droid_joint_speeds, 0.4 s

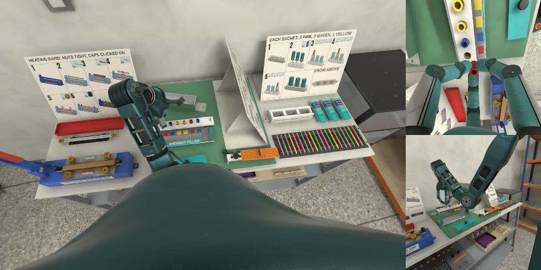R joints -23 25 112 -36 -109 -142, 488 108 175, 0 0 -100, -81 58 -1, 8, tips 0 -12 152, 12 7 152, -11 6 152. Torso joints 697. Base. Head -7 62. Camera 95 -8 773, 47 -6 -88, -12 -99 0

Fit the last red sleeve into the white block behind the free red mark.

[0.06, -0.02, -0.16, 0.08, 0.17, 0.06, 1.00, 0.000, 0.000, 0.000, 0.000, 0.000, 0.000, 0.000, 0.000, 0.000, 0.000, 0.000, 0.000, 0.000, 0.00, 0.00]
